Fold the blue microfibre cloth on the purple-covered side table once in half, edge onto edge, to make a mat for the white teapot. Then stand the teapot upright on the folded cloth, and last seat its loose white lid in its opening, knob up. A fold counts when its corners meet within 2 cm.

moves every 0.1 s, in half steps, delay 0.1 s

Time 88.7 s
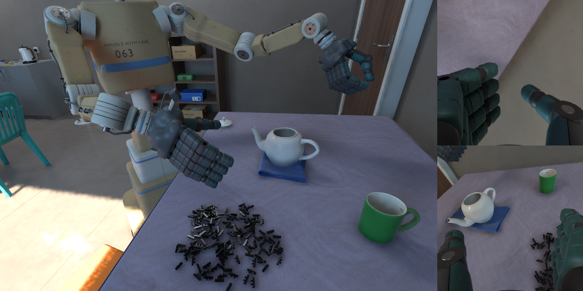C529 R493569385587547514503523403156t500404681i543594684m514594684r486594684l457594684e381547440 L628554462560572464580450532038t500533681i543470684m514470684r486470684l457470684e530525543

L437510531509504509500
R496494505 L416518543510504510500
L408520549511504512500
L402524550515506515500
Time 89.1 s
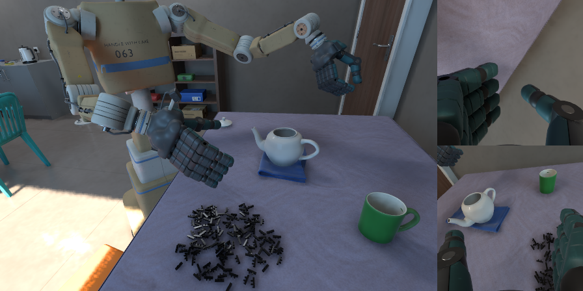C529 R493569385587546514503523403156t500404681i543594684m514594684r486594684l457594684e381547440 L618557467556576467583452528038t500533681i543470684m514470684r486470684l457470684e529530552

L404524549515508515500
L403526548513508515500
L402526550514506517500
L403524552514506517500
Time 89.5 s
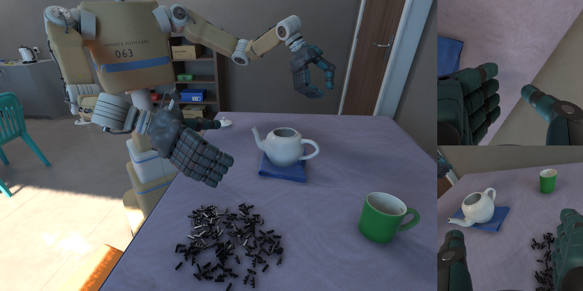C529 R493569385587546514503523403156t500404681i543594684m514594684r486594684l457594684e381547440 L597563478547584472588457520038t500533681i543470684m514470684r486470684l457470684e528534566

L402524550513508515500
L402524550513508515500
L402524550513508518500
L403524552513508518500
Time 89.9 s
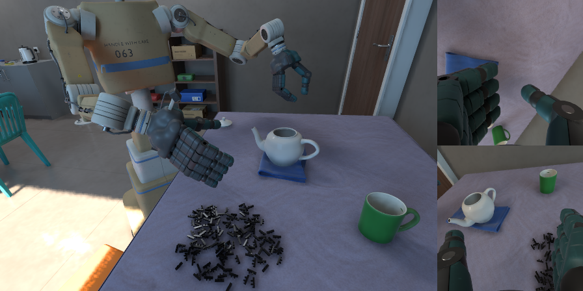C529 R493569385587546514503523403156t500404681i543594684m514594684r486594684l457594684e382547440 L576569488537590478593465511038t500533681i543470684m514470684r486470684l457470684e526535577

L403526552513508518500
L402526550513508518500
L402524550513508518500
L402524550512508516500
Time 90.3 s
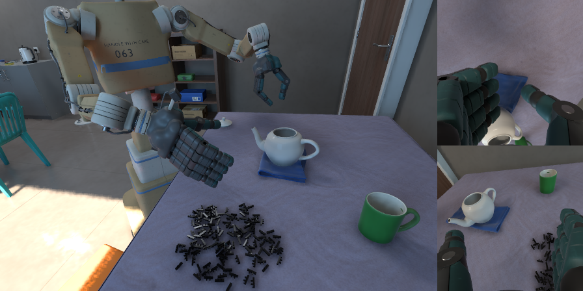C529 R493569385587546514503523403156t500404681i543594684m514594684r486594684l457594684e382547440 L553576500524596485597476502038t500533681i543470684m514470684r486470684l457470684e522535590

L402524550512508516500
L403526552511508519500
L405526551511508519500
L408524549510508517500
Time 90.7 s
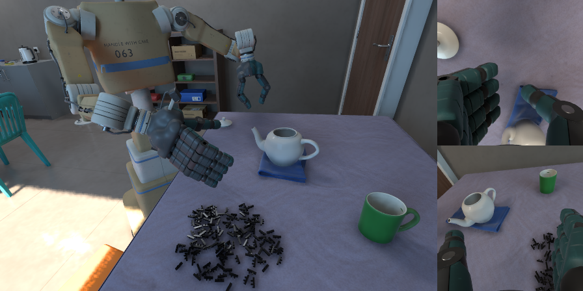C529 R493569385587546514503523403156t500404681i543594684m514594684r486594684l457594684e382547440 L533583511512599492599488495038t500533681i543470684m514470684r486470684l457470684e518537598

L411522545509508516500
L416520543507508517500
L421520540507506517500
L431518536506506515500
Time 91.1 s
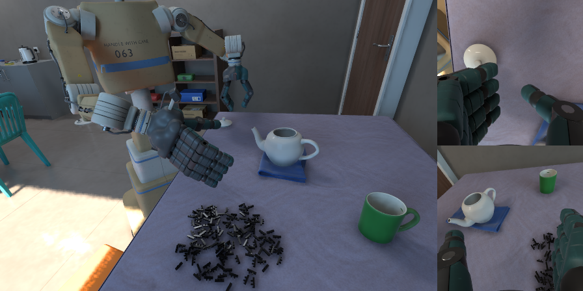C529 R493569385587546514503523403156t500404681i543594684m514594684r486594684l457594684e382546440 L515588521501600497599499489038t500533681i543470684m514470684r486470684l457470684e511541604

L440514532506506510500
L447512528505504509500
L455510523505504509500
L474504515
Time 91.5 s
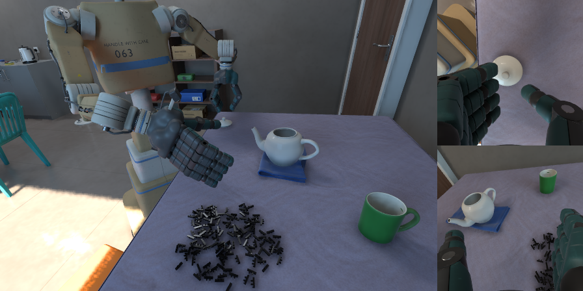C529 R493569385587546514503523403156t500404681i543594684m514594684r486594684l457594684e382546440 L503592526494600500599506486038t500533681i543470684m514470684r486470684l457470684e505546607

L490498506
hold
hold
hold
hold
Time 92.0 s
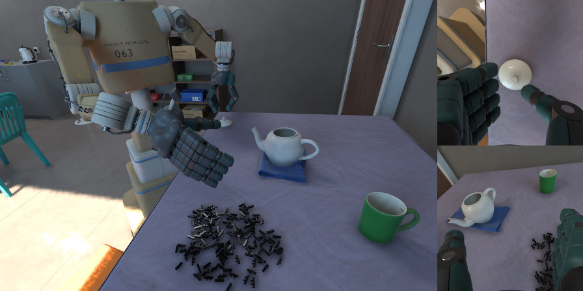C529 R493569385587547514503523403156t500404681i543594684m514594684r486594684l457594684e382546440 L500593528492600502598508485038t500533681i543470684m514470684r486470684l457470684e503548607

hold
L500498500
hold
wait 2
L497518502496500497500
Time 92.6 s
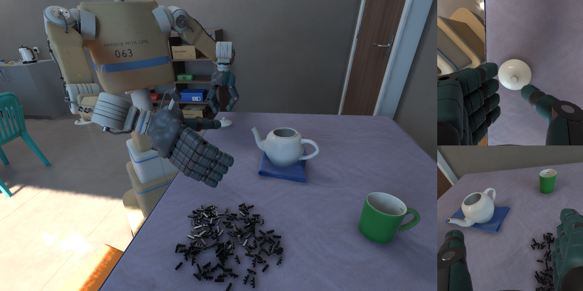C529 R493569385587547514503523403156t500404681i543594684m514594684r486594684l457594684e382546440 L500593528492600502598508485038t500533681i543470684m514470684r486470684l457470684e503548607

L496538500495500496500
L497542502
L498536501
L498530501503500501500
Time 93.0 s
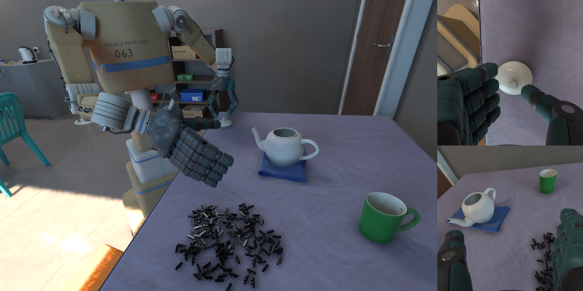C529 R493569385587546514503523403156t500404681i543594684m514594684r486594684l457594684e382546440 L500601528493600500599507484038t500533681i543470684m514470684r486470684l457470684e495554608

L498522501504500503500
L498510501
L498502501
R497496502 L498496501500498500500
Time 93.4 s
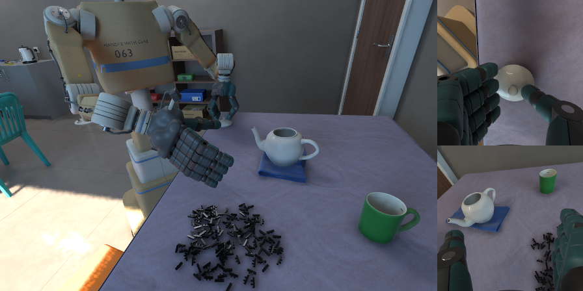C529 R493569385587547514503523403156t500404681i543594684m514594684r486594684l457594684e382546440 L500605528492600502598509484038t500533681i543470684m514470684r486470684l457470684e489559606

hold
L498496501
Lt500496500i500503500m500503500r500503500l500503500
Lt500494500i500505500m500505500r500505500l500505500
Li500505500m500505500r500505500l500505500
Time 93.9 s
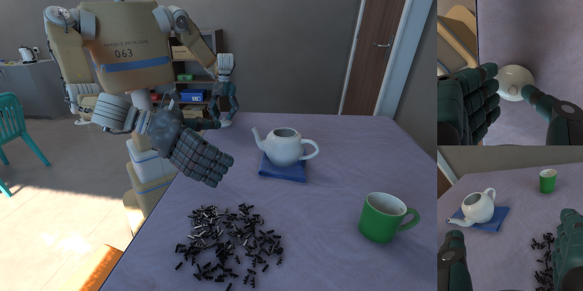C529 R493569385587547514503523403156t500404681i543594684m514594684r486594684l457594684e382546440 L500605528491600502598509485037t500533681i543470684m514470684r486470684l457470684e489559606

Lt500494500i500505500m500505500r500505500l500505500
Lt500494500i500505500m500505500r500505500l500505500
Lt500494500i500505500m500505500r500505500l500505500
Lt500494500i500505500m500505500r500505500l500505500
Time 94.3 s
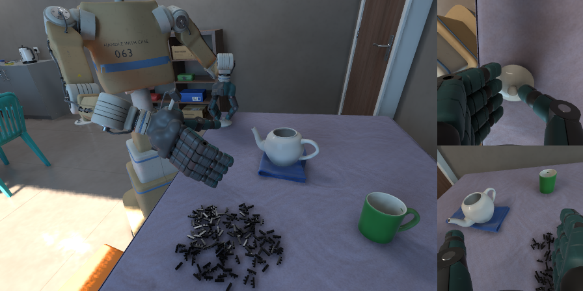C529 R493569385587547514503523403156t500404681i543594684m514594684r486594684l457594684e382546440 L500605528491600502598509485023t500526681i543477684m514477684r486477684l457477684e489559606

Lt500494500i500505500m500505500r500505500l500505500
Lt500494500i500505500m500505500r500505500l500505500
Lt500494500i500505500m500505500r500505500l500505500
Lt500497500i500505500m500505500r500505500l500505500
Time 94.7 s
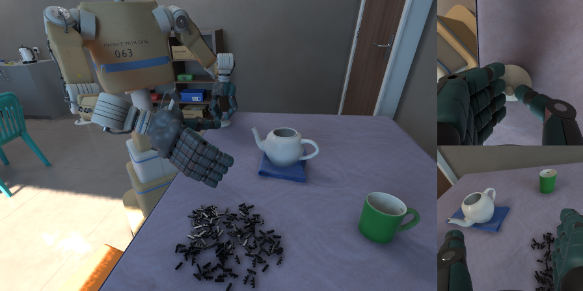C529 R493569385587547514503523403156t500404681i543594684m514594684r486594684l457594684e382546440 L500605528491600502598509485012t500521681i543482684m514482684r486482684l457482684e489559606

Lt500500499i500505500m500505500r500499500l500505500
Li500506500m500506500r500499500l500506500
Li500506499m500506499l500506499
Li500506499m500506499l500506499
